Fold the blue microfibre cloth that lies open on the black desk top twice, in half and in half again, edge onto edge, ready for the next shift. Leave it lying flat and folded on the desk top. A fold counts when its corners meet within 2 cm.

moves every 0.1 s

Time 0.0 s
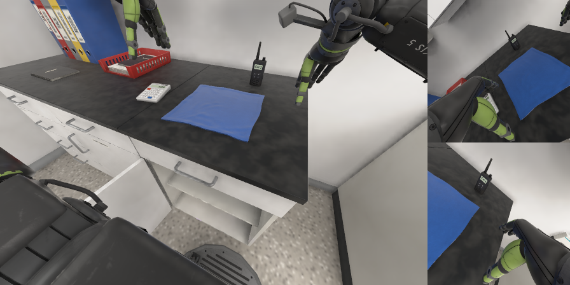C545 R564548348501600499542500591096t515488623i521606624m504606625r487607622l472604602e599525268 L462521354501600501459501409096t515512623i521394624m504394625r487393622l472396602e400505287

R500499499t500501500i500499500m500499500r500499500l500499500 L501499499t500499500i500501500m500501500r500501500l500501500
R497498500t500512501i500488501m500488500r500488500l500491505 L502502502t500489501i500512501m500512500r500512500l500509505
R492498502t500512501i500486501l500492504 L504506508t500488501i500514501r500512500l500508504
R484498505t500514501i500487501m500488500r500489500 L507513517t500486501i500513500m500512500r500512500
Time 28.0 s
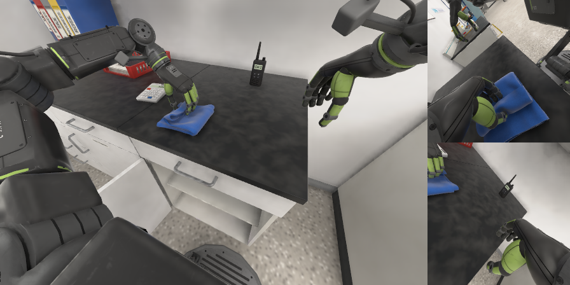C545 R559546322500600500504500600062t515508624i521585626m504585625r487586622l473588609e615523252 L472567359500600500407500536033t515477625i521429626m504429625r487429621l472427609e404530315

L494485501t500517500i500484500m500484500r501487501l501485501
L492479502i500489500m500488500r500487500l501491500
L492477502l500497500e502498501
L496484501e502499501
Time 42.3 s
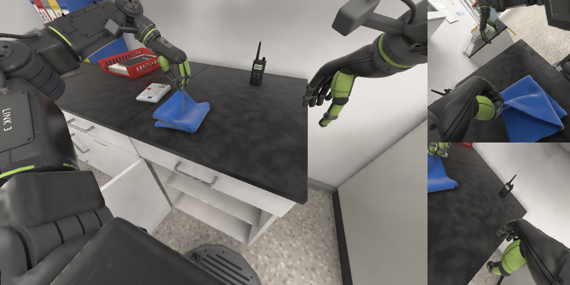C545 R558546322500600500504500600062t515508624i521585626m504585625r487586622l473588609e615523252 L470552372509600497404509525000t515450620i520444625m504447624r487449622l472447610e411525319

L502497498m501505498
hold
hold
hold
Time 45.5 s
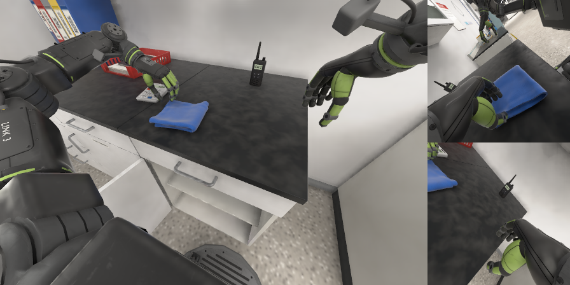C545 R560545319500600500505500600062t515508624i521585626m504585625r487586622l473588609e616523249 L457565372521598494406522525033t515476624i521429625m504428625r487429621l472427610e405534314

L496519506t500498500i500501500m499500500
L499516501500500499500t500501500i500501500m500502500
L501512498
L502508498
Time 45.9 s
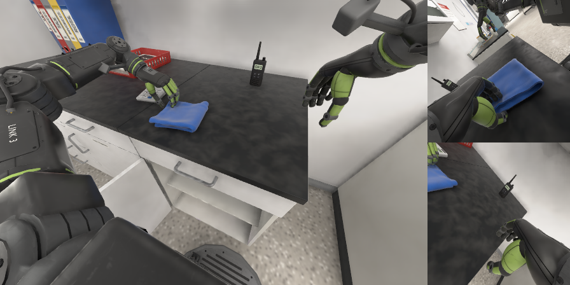C545 R559546322500600500504500600062t515508624i521585626m504585625r487586622l473588609e615523252 L455572375522597494406523525030t515476624i521431625m504430625r487430621l472428610e403537316

L502504498
hold
hold
hold
L500500499499500497500
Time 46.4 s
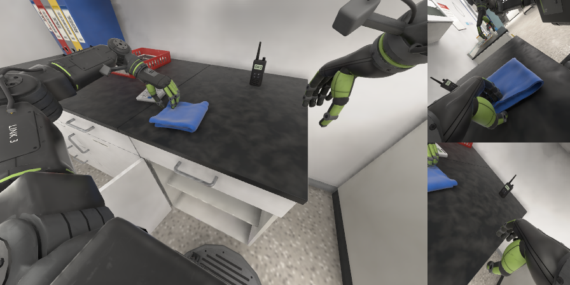C545 R560545319500600500505500600062t515508624i521585626m504585625r487586622l473588609e616523249 L457572373523597494406524525030t515476624i521431625m504431625r487430621l472428610e404537314

L499500499498500494500
L499500499499500495500
hold
L501500499i501500500
hold
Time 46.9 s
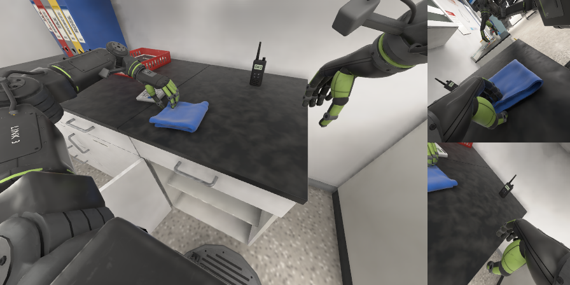C545 R560545319500600500504500600062t515508624i521585626m504585625r487586622l473588609e616523249 L457573373528596493408529525030t515476624i521431625m504430625r487430621l472428610e404538315

Lr500504500l500504500
Lt500491498i499505499m500502499r500506500l500506500
Lt501482496i499509498m500505499
Lt502477493i499512497m500506498
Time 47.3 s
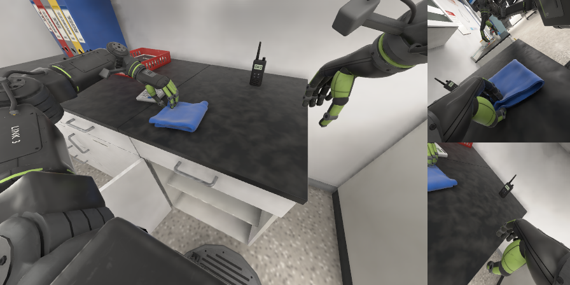C545 R560545319500600500505500600062t515508624i521585626m504585625r487586622l473588609e616523249 L457573373528596492408529525019t515468623i521434625m504432624r487435622l472433610e404538315

Lt502481494i500512497m500506499r500502500l500502499
L501499498t501487495i500510497m500506499r500503500l500503499
L502498498t501489496i500511497m500506499r500503500l500503500
L503498498t501487495i499512497m500506499r500504500l500503500
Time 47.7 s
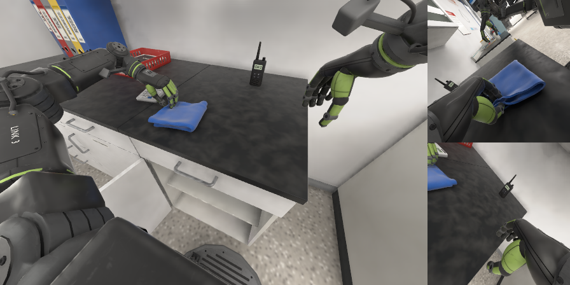C545 R559546322500600500504500600062t515508624i521585626m504585625r487586622l473588609e615523252 L455573375529596493408529524004t517457620i521439624m504438624r487439621l472437609e402539317

L504498498m500506498l500503500
L505498498t501485494i499513496m500506499r500503500l500503500
L505498498t501484493i500513495m500506498r500503500l500503500
L504498498i500514495m500506498r500503500
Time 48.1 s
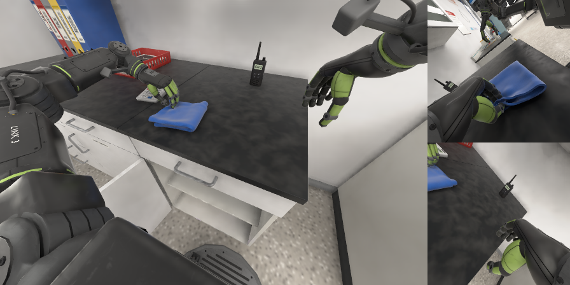C545 R560545319500600500504500600062t515508624i521585626m504585625r487586622l473588609e616523249 L459572372528596493408529525002t517457621i521440625m504440624r487442621l472440609e404538315

L503498498t501483492m501506498l500502500
hold
L502498498i499514495m501506498r500501500
L502494498t501483492m500506498l501501500
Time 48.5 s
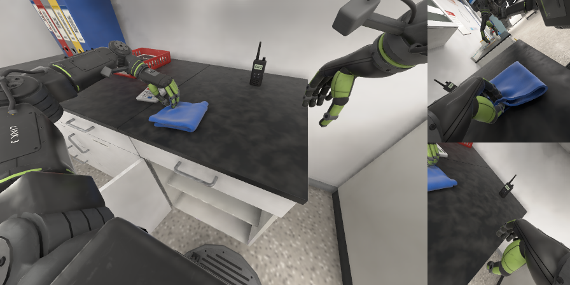C545 R559546322500600500504500600062t515508624i521585626m504585625r487586622l473588609e615523252 L458572374528596493408529524001t517457621i521440625m504441624r487444621l472442609e402538317

L503489498i499515495r500501500
L505484498t501482492m500506498l500501500
L507481497m500506498r500501500l500501500
L505486497t501481492i499515495m500507498r500501500l500501500
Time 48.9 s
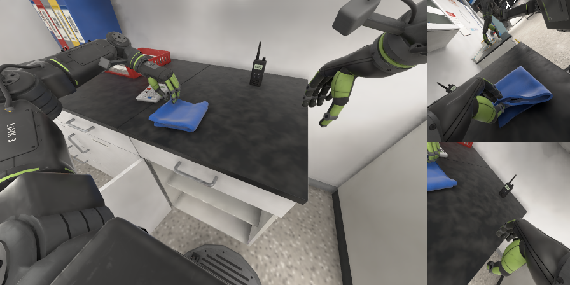C545 R559546322500600500504500600062t515508624i521585626m504585625r487586622l473588609e615523252 L460567374528596493408529524001t517457622i521441625m504442624r487445621l472443609e403536317

Lt501481491i499516494l500501500
Lt501480491r500502500l500502500
Li498517494m501507497
hold
Lt501479490r500501500l500501500
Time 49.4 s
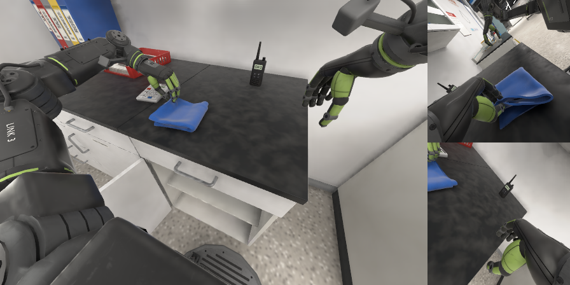C545 R559546322500600500504500600062t515508624i521585626m504585625r487586622l473588609e615523252 L460566374528596493408529524001t517458622i521441626m504443625r487447622l472445609e403536317

Li499517493m500507497r500501500
hold
L503494498
L507488497m501507497
L510485497t502478490
L510486496
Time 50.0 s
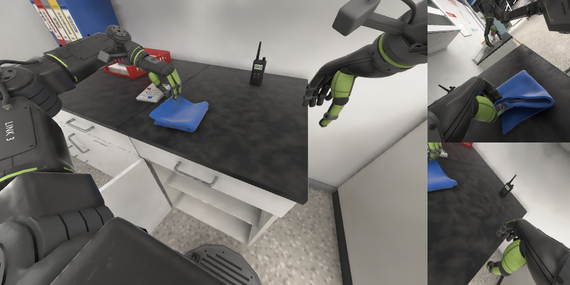C545 R559546322500600500504500600062t515508624i521585626m504585625r487586622l473588609e615523252 L462562373528596493408529524000t517458622i520441626m504443625r487448621l472446609e404534317

L507489497l500501500
Li500518493r500501500
hold
hold
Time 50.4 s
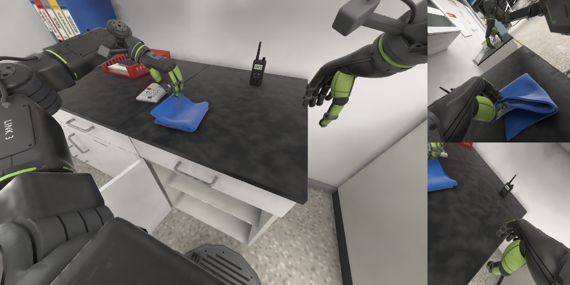C545 R559546322500600500504500600062t515508624i521585626m504585625r487586622l473588609e615523252 L464559373528596493408529524000t518457623i522441626m504443625r487449622l472447609e405533317

Lm500508497
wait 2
L494506500
L487514502
L486519503
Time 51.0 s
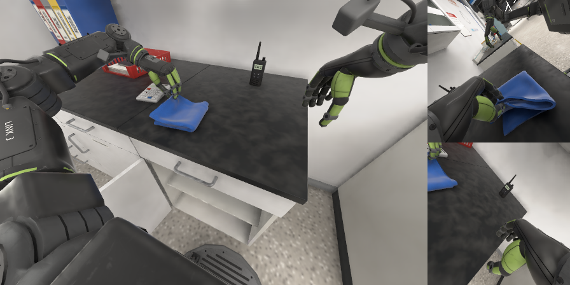C545 R558546322500600500504500600062t515508624i521585626m504585625r487586622l473588609e615523252 L461563373528596493408529524000t518458623i522441626m503444625r487449622l472447609e404535317

L490520502
L493517500
L496512499
L499506499t500485494i498513495m501504498r500498500l500498500
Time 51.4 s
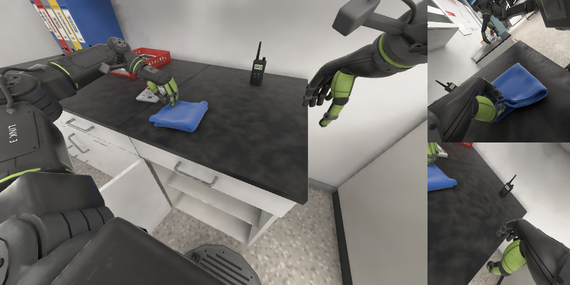C545 R559546322500600500504500600062t515508624i521585626m504585625r487586622l473588609e615523252 L458571374528596493408529524000t518458623i522441626m503444625r487449622l472447609e402537316

Lt498498499i498505498m501499499r500493500l499494500
Lt497508501i499499499m501496500r500492500l501493500
Lt497510501i500499499m500496500r500492500l500493500
Lt498509502m500497501l501495500
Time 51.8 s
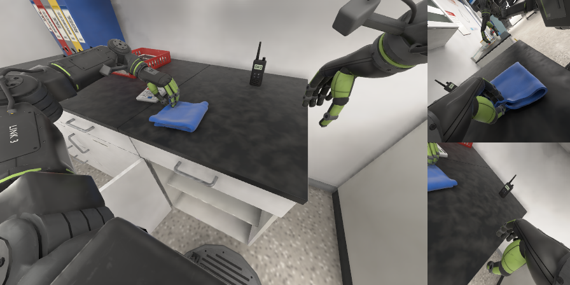C545 R559546322500600500504500600062t515508624i521585626m504585625r487586622l473588609e615523252 L458571374528596493408529524006t516462623i521441625m504441625r487442621l472441609e402538317

L500498499t499510501i500494500m500494500r500493500l500492500
L499496499t500509500i500491500m500491500r500491500l500491500
L497492500t500504500i500495500m500495500r500495500l500495500
L497487500t500505500i500493500m500493500r500493500l500493500
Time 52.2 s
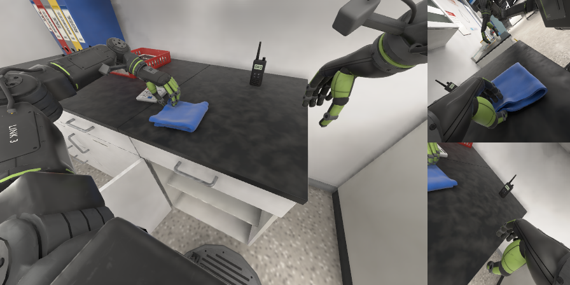C545 R559546322500600500504500600062t515508624i521585626m504585625r487586622l473588609e615523252 L457570375528596493408529524026t515474624i521433625m504433625r487432621l472431609e402537317

L499482498m500496500r500496500
L503478489501500504500
L506478480502500509500
L508484473503500511500
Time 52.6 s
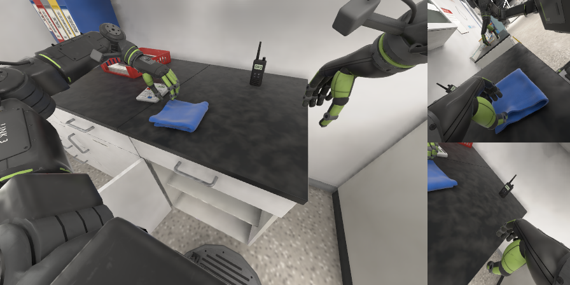C545 R559546322500600500504500600062t515508624i521585626m504585625r487586622l473588609e615523252 L457562371522597494406523525034t514477624i521428625m504429625r487428621l472426609e401534314

L508491471503500510500
L506496476502500507500
L504498483501500504500
L503499491500500502500
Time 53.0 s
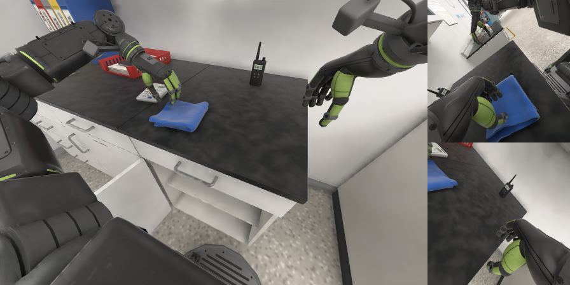C545 R560545319500600500504500600062t515508624i521585626m504585625r487586622l473588609e616523249 L461559359511599497404512525034t514477624i521428625m504429625r487428621l472426609e398533308

hold
hold
hold
L499498504500500498500t501503500i500498500m500497500r500497500l500497500
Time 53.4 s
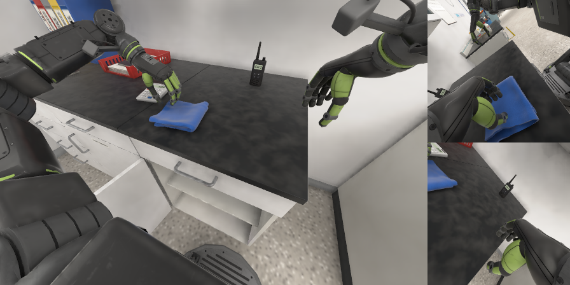C545 R559546322500600500504500600062t515508624i521585626m504585625r487586622l473588609e615523252 L460560361511599497404511525034t515478624i521428625m504429625r487428621l472426609e396533309

L496499511499500496500
L493501520498500493500i500498500l500498500
L492503526498500491500t500501500
L491508528498500490500
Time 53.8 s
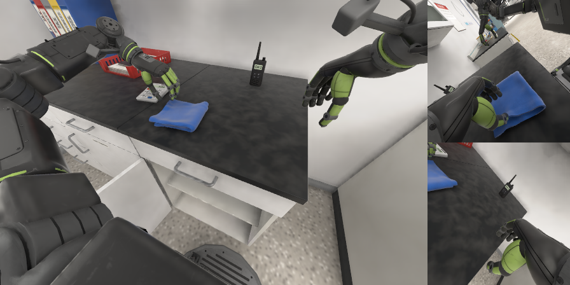C545 R560545319500600500505500600062t515508624i521585626m504585625r487586622l473588609e616523249 L459560367520598494405521525039t515480624i521426625m504426625r487425622l472423609e402533311

L491514526497500490500
L494519517498500491500
L497521508499500492500
L499517502499500494500
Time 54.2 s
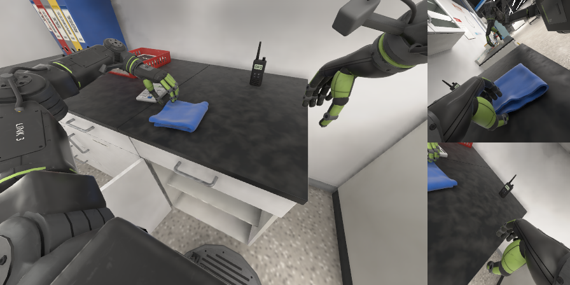C545 R559546322500600500504500600062t515508624i521585626m504585625r487586622l473588609e615523252 L455570377535593491410536524039t515480624i521426625m504426625r487425622l472423609e404538318

L500511500499500496500
L502505499
L503500498
L505498497
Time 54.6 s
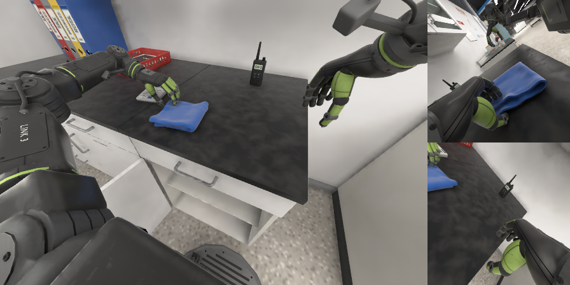C545 R559546322500600500504500600062t515508624i521585626m504585625r487586622l473588609e615523252 L456572377537592490411539523039t515480624i521426625m504426625r487425622l472423609e404539319

L507499496
L508499496
L507498497
L505498498
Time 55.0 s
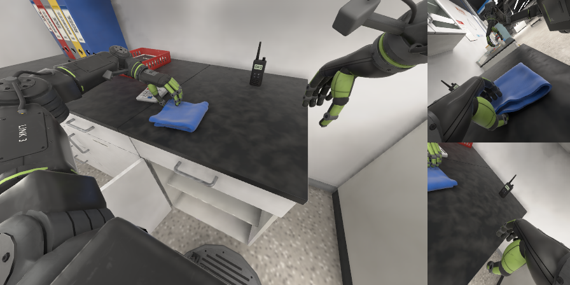C545 R559546322500600500504500600062t515508624i521585626m504585625r487586622l473588609e615523252 L458572376537592490411539523039t515480624i521426625m504426625r487425622l472423609e404539318

hold
hold
hold
L501498498501500504500t500497500i500501500m500501500r500506500l500506500
L502497498503500509500t500490498i500504499m500502499
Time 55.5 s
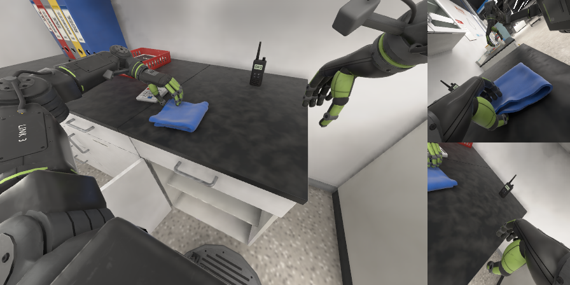C545 R559546322500600500504500600062t515508624i521585626m504585625r487586622l473588609e615523252 L459572376535593490410537524039t515480624i521426625m504426625r487427622l472425609e404539318

L503496499504500512500t500495500i500504500m500505500
L503496498504500513500t500497500i500504500r500504500l500504500
L502496498503500513500t500499501i500503501m500504501
L501497499503500512500t500497500i500504500m500505500r500505500l500505500
